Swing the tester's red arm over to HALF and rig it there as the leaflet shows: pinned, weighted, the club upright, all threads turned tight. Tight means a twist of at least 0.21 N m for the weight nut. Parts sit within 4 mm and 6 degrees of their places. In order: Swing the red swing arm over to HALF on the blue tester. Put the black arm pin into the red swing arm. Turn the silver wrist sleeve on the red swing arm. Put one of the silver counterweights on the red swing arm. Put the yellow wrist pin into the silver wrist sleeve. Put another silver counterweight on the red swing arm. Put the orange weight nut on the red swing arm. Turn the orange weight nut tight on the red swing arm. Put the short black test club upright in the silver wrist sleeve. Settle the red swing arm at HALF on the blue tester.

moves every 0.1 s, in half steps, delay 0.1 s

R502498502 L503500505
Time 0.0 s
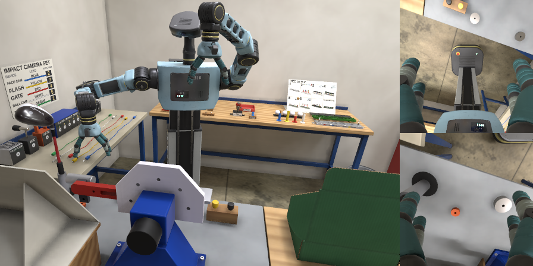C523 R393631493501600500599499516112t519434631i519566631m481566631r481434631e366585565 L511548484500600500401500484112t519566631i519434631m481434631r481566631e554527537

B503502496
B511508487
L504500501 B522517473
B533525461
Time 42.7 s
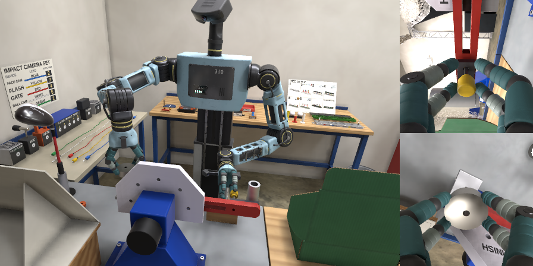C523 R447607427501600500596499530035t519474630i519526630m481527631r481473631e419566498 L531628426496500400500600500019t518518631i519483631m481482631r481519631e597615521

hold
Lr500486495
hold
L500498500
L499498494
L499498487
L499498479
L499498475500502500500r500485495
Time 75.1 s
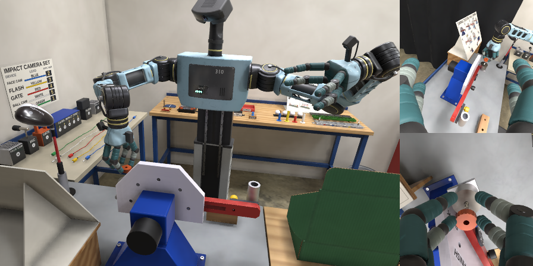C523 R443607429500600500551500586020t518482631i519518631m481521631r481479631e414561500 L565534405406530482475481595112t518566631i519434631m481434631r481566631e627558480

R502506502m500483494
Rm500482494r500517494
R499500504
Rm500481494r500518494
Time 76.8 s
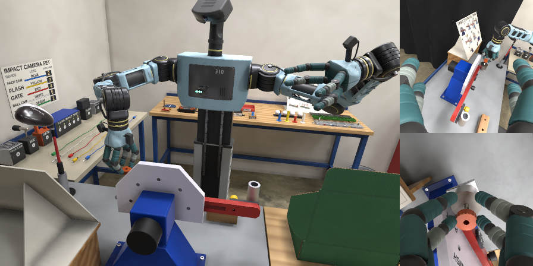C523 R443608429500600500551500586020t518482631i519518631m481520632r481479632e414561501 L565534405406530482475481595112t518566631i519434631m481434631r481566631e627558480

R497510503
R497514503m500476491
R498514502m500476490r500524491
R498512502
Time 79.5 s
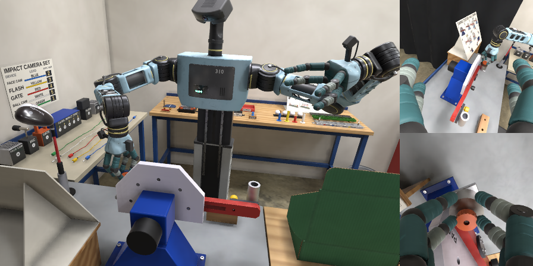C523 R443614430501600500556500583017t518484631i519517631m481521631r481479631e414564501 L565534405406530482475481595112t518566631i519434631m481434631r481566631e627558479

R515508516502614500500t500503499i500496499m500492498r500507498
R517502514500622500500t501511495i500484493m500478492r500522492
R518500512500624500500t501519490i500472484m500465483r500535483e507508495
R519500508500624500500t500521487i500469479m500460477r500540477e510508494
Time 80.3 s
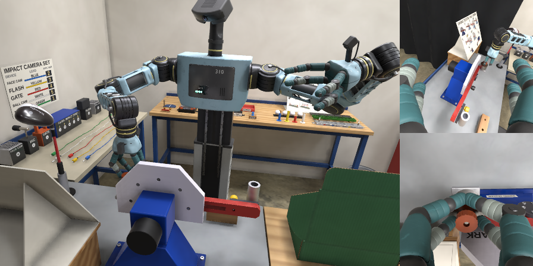C523 R448615432499600499594500466000t519494627i519504626m481520631r481480631e416568501 L565534405406530482475481595112t518566631i519434631m481434631r481566631e627558479

R507502497500564498500t500499499i500497498m500480492r500520492
R499502504500504498500t500486503i500515504m500498499r500501499
R490498510500436500500t500481504i500521505m500505500r500495500
R481496512500386500500m500506500r500494500
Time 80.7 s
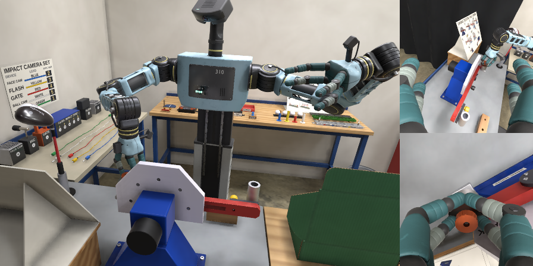C523 R449615431500600500580500440005t519487629i519509628m481521631r481479631e416568500 L566534405406530482475481595112t518566631i519434631m481434631r481566631e627558479

R475496509500358500500i500513502m500505500
R474496504500350500500
R474496498500348500500m500501500r500499500e491480502
R475496494500348500500m500499500
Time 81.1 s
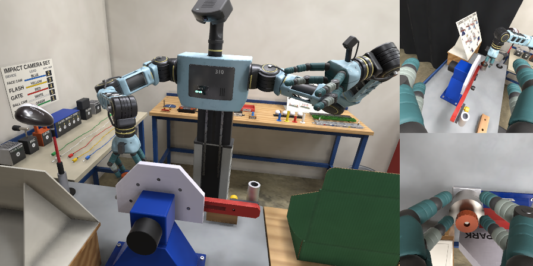C523 R446614432500600500599500513034t519474631i519525631m481527631r481474631e414566502 L565534405406530482475481595112t518566631i519434631m481434631r481566631e627558479

R478496489500348500500r500501500
R484498490500372500500t500512500i500488500m500488500r500512500
R491500494500418500500m500488500
R500502502500488500500t500511500i500489500m500489500r500511500
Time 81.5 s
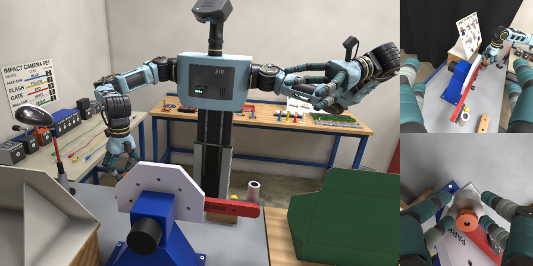C523 R443614430501600500559499581026t519479631i519522631m481523632r481478631e414564501 L565534405406530482475481595112t518566631i519434631m481434631r481566631e627558480

R506502508500560500500t500503498i500493497m500489496r500510496
R513504513500614500500t500510493i500481489m500474487r500526487
R519504515500642500500t500517489i500472481m500463478r500537478e502510502
R522502513500652500500t500517489i500473481m500460475r500539476
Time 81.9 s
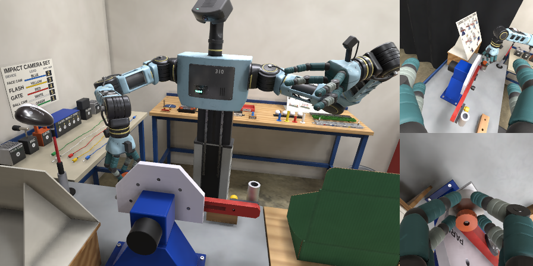C523 R444614431501600500581499558000t519490627i519506626m481521631r481480631e414566502 L565534405406530482475481595112t518566631i519434631m481434631r481566631e627558479

R523500509500654500500t500514492i500480486m500459473r500541474
R524500503500654500500m500458472r500541473
R523502499500654500500
R517502498500628500500t500511494i500483489m500462476r500538477
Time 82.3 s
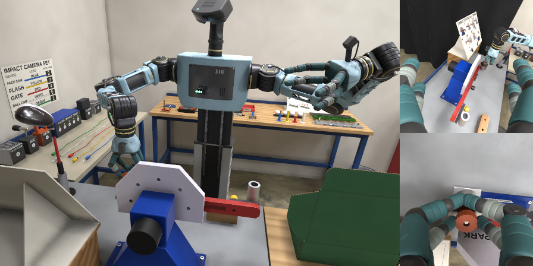C523 R448614432500600500597500476000t519493626i519502624m481520631r481480631e416568501 L565534405406530482475481595112t518566631i519434631m481434631r481566631e627558479

R511504498500580500500t499500500i500498499m500477489r500523489
R500502502500510500500t500487504i500516506m500497498r500502498
R490500508500440500500t500482505i500523507m500505500r500494500
R481498510500386498500m500506501r500494501e486484507
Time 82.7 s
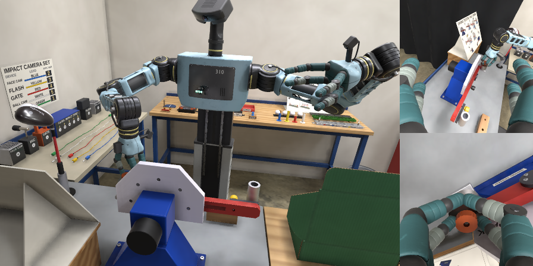C523 R449615431499600500580500440005t518487628i519508626m481521631r481479630e417569500 L566534405406530482475481595112t518566631i519434631m481434631r481566631e627558479

R475496509500358498500m500505501r500495501
R474496504500350500500
R475496501500348500500m500501500r500499500
R477496495500348500500
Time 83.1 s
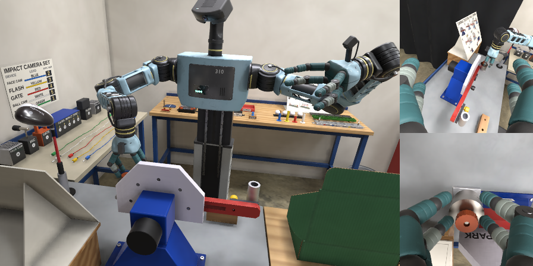C523 R446614432500600500599500514034t519474631i519525631m481526631r481474631e414566502 L565534405406530482475481595112t518566631i519434631m481434631r481566631e627558480

R477498491500348500500m500499500r500501500
R482498490500372500500t500511500i500489500m500487500r500512500
R489500493500420500500
R498500500500488500500t500511500i500489500r500512500
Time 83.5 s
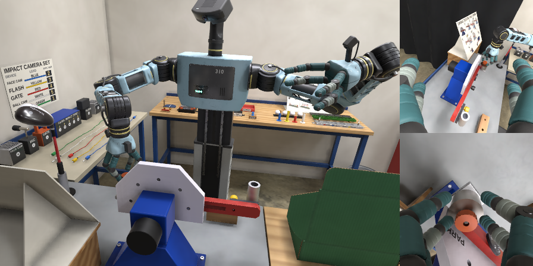C523 R443614430501600500559499581027t519479631i519522631m481522632r481477632e414564501 L565534405406530482475481595112t518566631i519434631m481434631r481566631e627558480

R506502510500560500500t500502498i500493497m500490496r500510496e500500500
R513504515500612502500t500510494i500481490m500474487r500526487
R519504517500642502500t500518488i500470479m500461475r500539475
R522502511500652500500t500520488i500470479m500458472r500542472
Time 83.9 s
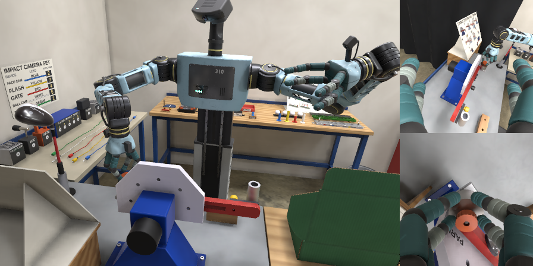C523 R444614431500600500581500558001t519489627i519507626m481520631r481479631e414565502 L565534405406530482475481595112t518566631i519434631m481434631r481566631e627558479

R523502507498654500500t500514492i500480485m500458472
R524502503498652500500i500481487r500542473
R523502497500652500500e519512488
R517502496500628500500t500511495i500484490m500461476r500539477e517508488
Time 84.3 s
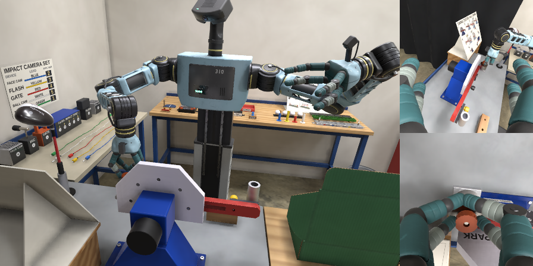C523 R448615432500600499597500476000t519492625i519502623m481520631r481480631e416568501 L565534405406530482475481595112t518566631i519434631m481434631r481566631e627558479

R509504496500582500500t500500501i500498499m500477489r500524489
R500502502500512500500t500487504i500516506m500498498r500503498
R488500508500440498500t500483505i500523507m500506500r500495500
R481498510500386498500r500494500
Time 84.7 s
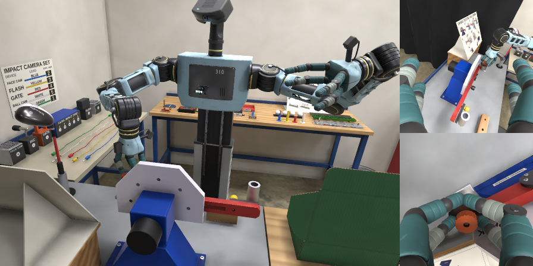C523 R449615431499600499580500440005t519486628i519507626m481521631r481479631e416568500 L566534405406530482475481595112t518566631i519434631m481434631r481566631e627558479

R476496507500358498500m500506501
R474496504500350500500m500503501
R476496499500348500500m500501500r500499500
R477496495500348500500m500499500e497480497
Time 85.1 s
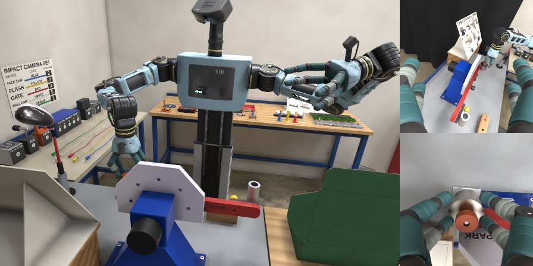C523 R446615432500600500599500513033t519475631i519525631m481527631r481474631e414567502 L565534405406530482475481595112t518566631i519434631m481434631r481566631e627558479

R480496489500346500500e502478490
R484498490500372500500t500512500i500489500m500488500r500511500
R489500493500420500500m500488500
R497502503500490502500i500489500m500489500r500511500
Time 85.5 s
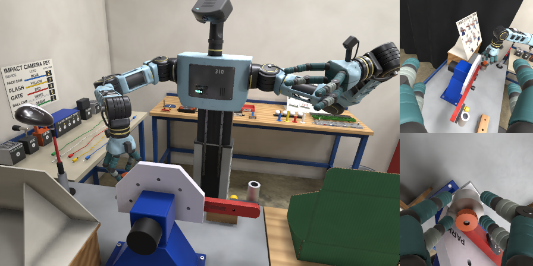C523 R443614430501600501559499581025t519480631i519521631m481522631r481477631e414564501 L565534405406530482475481595112t518566631i519434631m481434631r481566631e627558480

R504502511500560502500i500496500m500500499r500499500
R511502517500612502500t500503499i500497499m500492497r500506498
R517504516498642500500t500510496i500487494m500480492r500519493
R522502511498650500500t500517491i500476487m500468485r500531486
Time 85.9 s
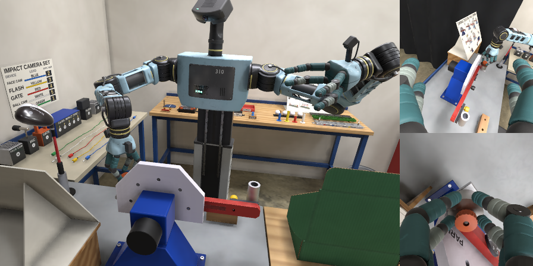C523 R444615431500600500581500558010t519488631i519514630m481521632r481478632e414565502 L565534405406530482475481595112t518566631i519434631m481434631r481566631e627558479

R523502505498652500500t500521488i500469480m500460477r500539478e512512492
R524502501500654500500t500514491i500477485m500461478r500537479e517508488
R524502495500654500500t500513492i500480487m500463479r500536480
R518500494500628498500t500512493i500481488m500464480r500535481
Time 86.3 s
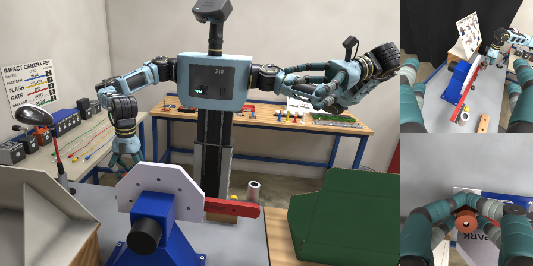C523 R448615432499600499597500476000t519495627i519505626m481519631r481480631e416567501 L565534405406530482475481595112t518566631i519434631m481434631r481566631e627558479

R511500496500580498500
Ri500480487r500536481
R500500502500512500500
hold
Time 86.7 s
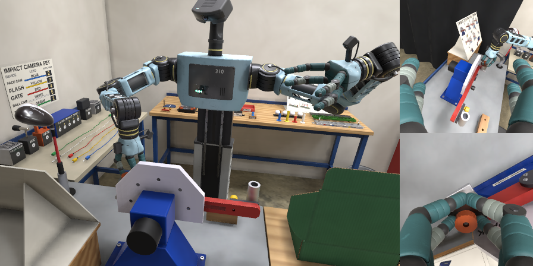C523 R449615431500600500576500435000t519495627i519505626m481519631r481479631e417568500 L565534405406530482475481595112t518566631i519434631m481434631r481566631e627558480

hold
hold
R499502504i500480488
R499504504498492500500t500505497i500489494m500472487r500527488
R492502506500452500500t500491502i500506501m500491496r500510496
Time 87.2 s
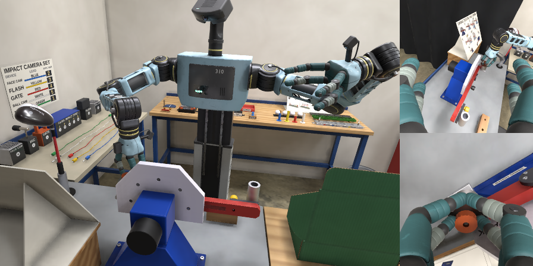C523 R450615431499600499576500435000t519494627i519505626m481519631r481479631e417568500 L565534405406530482475481595112t518566631i519434631m481434631r481566631e627558480

R485498511500404500500t500481504i500519505m500504500r500497500
R477498511502368500500t500482504i500520505m500506500r500495500
R473496508500352498500i500517504m500507500r500495500
R473496502500348498500
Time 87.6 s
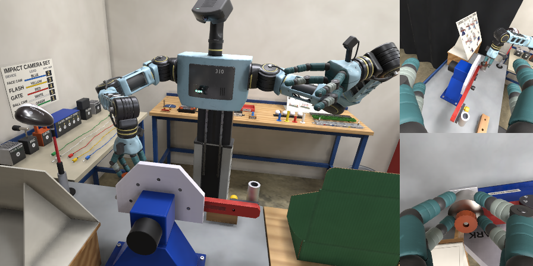C523 R447615432500600500600500492029t519476631i519522631m481524631r481475631e415567502 L565534405406530482475481595112t518566631i519434631m481434631r481566631e627558480

R476496497500348500500m500502500r500499500e495480497
R477496491500348500500
R482496490500356500500t500507500i500493500m500494500r500506500
R486498491500396500500t500512500i500488500m500488500r500512500
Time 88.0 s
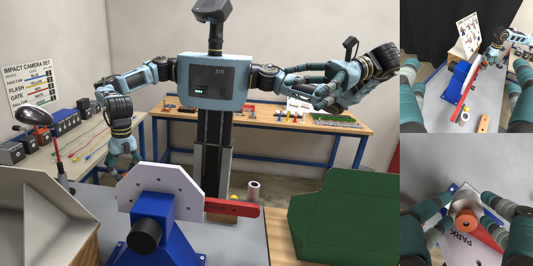C523 R444614430501600500571499570033t519476631i519525631m481526631r481475631e414564502 L565534405406530482475481595112t518566631i519434631m481434631r481566631e627558480

R495500497500450500500m500488500r500512500
R501502506500526502500i500494500m500498500r500501500
R509502514500588502500t500503499i500496499m500494498r500506498
R515504516500630502500t500509496i500486494m500482493r500518493
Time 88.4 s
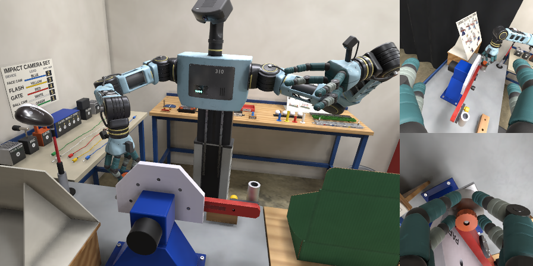C523 R444614430500600500568500573011t519487631i519515631m481522632r481478632e414565502 L565534405406530482475481595112t518566631i519434631m481434631r481566631e627558480

R519502515498648500500t500515492i500477487m500471487r500529487e502510500
R521502509498652500500t500516491i500475485m500468484r500533484
R523502505498652500500i500482489m500468484r500532484
R523502499500652500500m500467483r500533483
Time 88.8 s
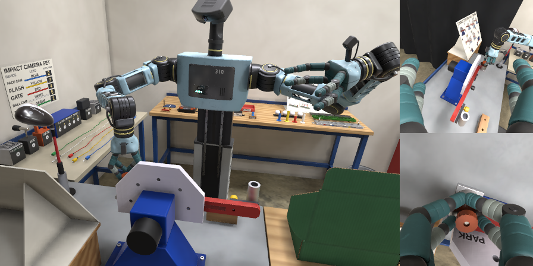C523 R447615432500600499600500497000t519494627i519504626m481520631r481480631e415567502 L565534405406530482475481595112t518566631i519434631m481434631r481566631e627558479

R521504497500646498500t500511494i500482489m500466483
R515504497500606498500t500504497i500490494m500474488r500525488
R506504499500550498500t500491502i500507502m500491497r500509497
R495502505500474500500t500482504i500520505m500504500r500496500
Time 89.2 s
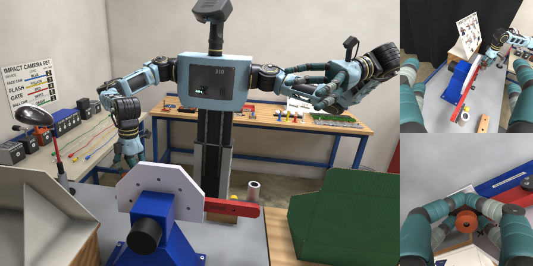C523 R449615431500600499578500437000t519492627i519505626m481520631r481479631e417569500 L565534405406530482475481595112t518566631i519434631m481434631r481566631e627558479

R486498509500410500500t500483504i500521505m500506500r500495500
R479496510500370500500t500488502m500506500r500495500e484482509
R476494507500352500500r500496500
R475496502500348500500m500501500r500499500
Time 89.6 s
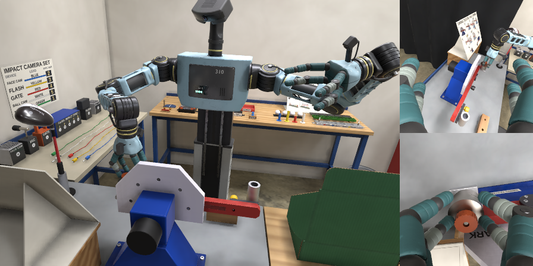C523 R447615432500600499600500492033t519475631i519524631m481526631r481474631e415567502 L565534405406530482475481595112t518566631i519434631m481434631r481566631e627558479

R474496496500346500500
R477496493502346500500
R480496489502356500500t500506500i500493500m500494500r500506500
R488498491500396500500t500512500i500488500m500488500r500512500
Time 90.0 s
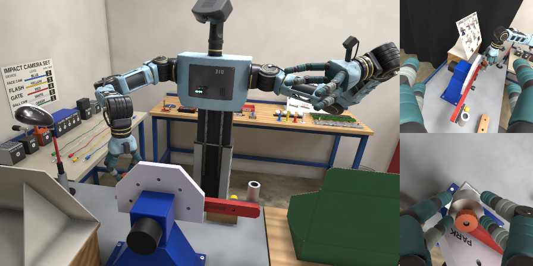C523 R444614430500600500571499570033t519476631i519524631m481525631r481475631e414565501 L565534405406530482475481595112t518566631i519434631m481434631r481566631e627558479

R495500497500450500500m500488500r500512500
R503502507500526500500t500505498i500490496m500489496r500511496
R507502514500590500500t500511494i500479489m500474488r500526488e497502505
R512504517500630500500t500519488i500468478m500461476r500540476
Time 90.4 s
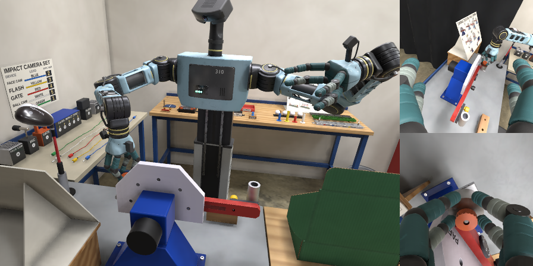C523 R444614430501600500568499573007t519487629i519510628m481521631r481479632e414565501 L565534405406530482475481595112t518566631i519434631m481434631r481566631e627558479

R517502514500648500500t500520488i500470478m500459473r500542473
R520502511500652500500t500515491i500478484m500458473r500542473
R521502505500654500500i500480485r500542473
R521502499500654500500m500459473
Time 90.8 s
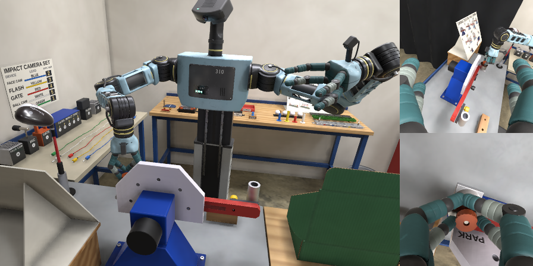C523 R447615432500600500600500497000t519492626i519502624m481520631r481480631e415567502 L566534405406530482475481595112t518566631i519434631m481434631r481566631e627558480

R519502496500646500500t500514492i500480486r500541473
R513504497500604500500t500507496i500489493m500468482r500533482
R504504499500550500500t500494502i500508503m500488495r500513495
R494502507500474500500t500484505i500522507m500504500r500497500e496492501
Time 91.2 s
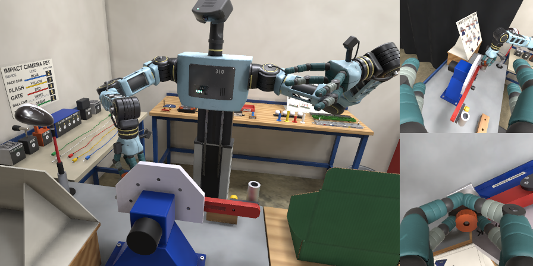C523 R449615431499600500578500437000t519491626i519502624m481521631r481480631e417569500 L566534405406530482475481595112t518566631i519434631m481434631r481566631e627558479

R485498511500410500500t500484504i500523507m500505500r500494500
R479498512500368500500t500488503m500505501r500494500
R476496507500352498500m500504501r500495500
R475496501500348498500m500502501r500498501
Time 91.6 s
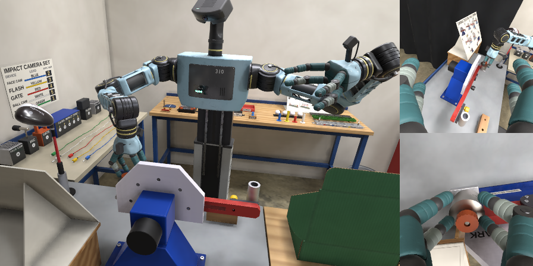C523 R447615432500600499600500492032t519475631i519524631m481526631r481474631e415567502 L565534405406530482475481595112t518566631i519434631m481434631r481566631e627558480

R476496497500348500500m500501500r500501500
R477498491500348500500m500499500r500501500
R482498490500356500500t500505500i500494500m500493500r500506500
R486500491500396500500t500512500i500488500m500487500r500512500e504486491
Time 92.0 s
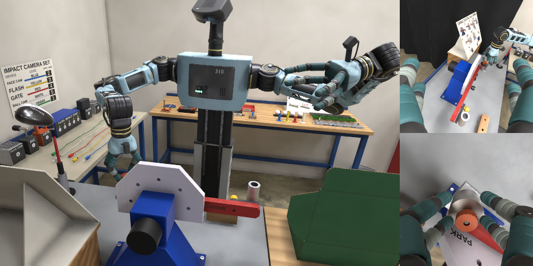C523 R444615430501600500571499570033t519476631i519524631m481525631r481475631e414565502 L565534405406530482475481595112t518566631i519434631m481434631r481566631e627558480

R493500496500450502500r500512500
R501502506500526502500t499502499i500496498m500494498r500505498
R509502514500588502500t499506496i500486493m500480491r500518492
R514502518500630500500t500515491i500474484m500466481r500533482
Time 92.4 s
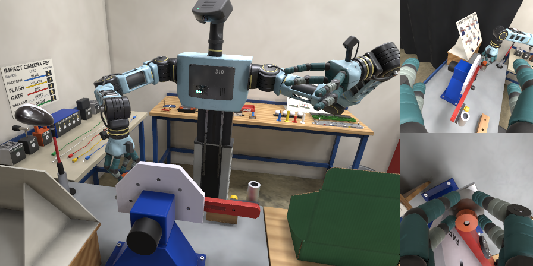C523 R444615430500600500568500573013t518485630i519514629m481521632r481479631e414564501 L565534405406530482475481595112t518566631i519434631m481434631r481566631e627558479

R519502515498648500500t500522487i500466477m500458473r500541474
R520500511498652500500t500517490i500475482m500458472r500541473
R521500507498654500500t500514492i500480486e512512492
R522500501500654500500e517508489
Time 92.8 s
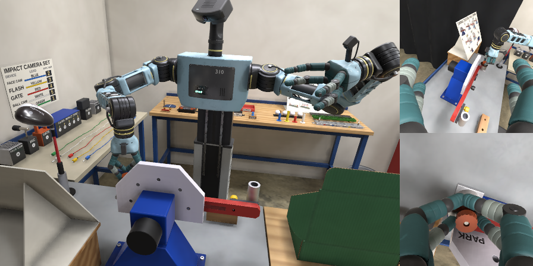C523 R447615432500600499600500497000t518492626i519502623m481520631r481480631e415567502 L565534405406530482475481595112t518566631i519434631m481434631r481566631e627558479

R519502496500646500500i500481487m500459473r500540474e519508488
R513502497500604498500t500507496i500489494m500467482r500532483
R504504501500550498500t500493503i500508504m500488495r500512496
R494500507500474500500t500484505i500522507m500504500r500496500
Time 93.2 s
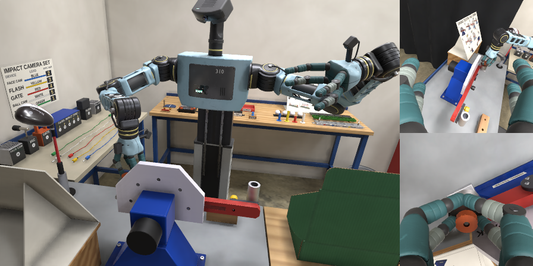C523 R449615431500600500578500437000t519491626i519503624m481521631r481480631e417568500 L566534405406530482475481595112t518566631i519434631m481434631r481566631e627558480

R485498511500410500500t500484505i500523507m500505500r500494501
R479496510500368500500t500488503m500505500r500493501
R476496507500352498500m500504500
R477496501500348498500m500501500r500498500
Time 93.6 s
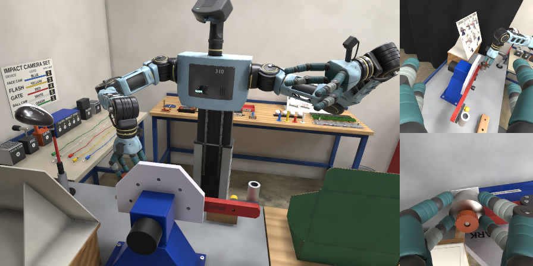C523 R447615432500600500600500492033t519475631i519524631m481526631r481474631e415567502 L565534405406530482475481595112t518566631i519434631m481434631r481566631e627558480

R476498497500348500500
R477496491500348500500r500501500e499480494
R482498488500356500500t500506500i500494500m500494500r500506500e502480492
R488498491500396500500t500512500i500488500m500488500r500512500
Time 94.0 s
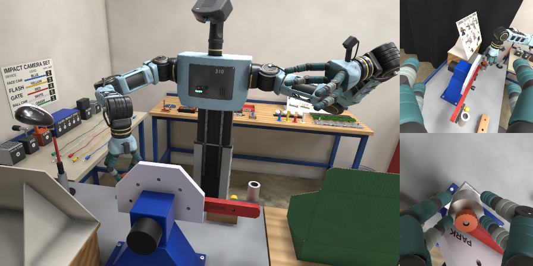C523 R444615430501600500571499570033t519475631i519525631m481525631r481475631e414564502 L565534405406530482475481595112t518566631i519434631m481434631r481566631e627558480

R495500497500450500500m500488500r500512500
R501500506500526502500t500502499i500496499m500496499r500506499
R507502514500588502500t500507495i500486493m500481492r500520491
R514502518500630502500t500516490i500473484m500467482r500534481
